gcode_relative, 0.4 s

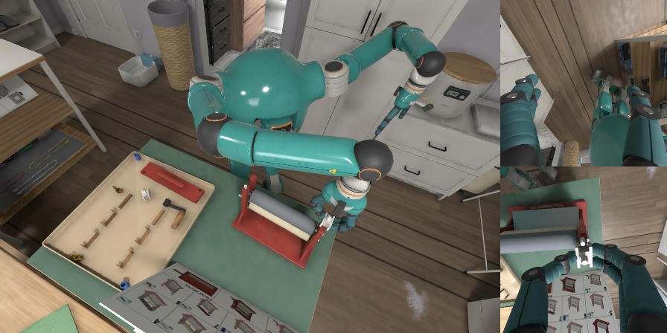R 553 -10 232, 3 0 -100, 74 68 2, 18, tips 0 -17 144, 12 18 146, -12 18 146. L 240 420 182, 0 0 -100, 42 -91 0, 126, tips 0 75 145, 12 -74 147, -12 -74 147. Base. Camera 725 -290 782, -55 19 -81, 27 96 5

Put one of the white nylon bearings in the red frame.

T1 G91 G1 X-0.1 Y0.0 Z-6.0 A0.0 B0.0 C-0.5 S3.3
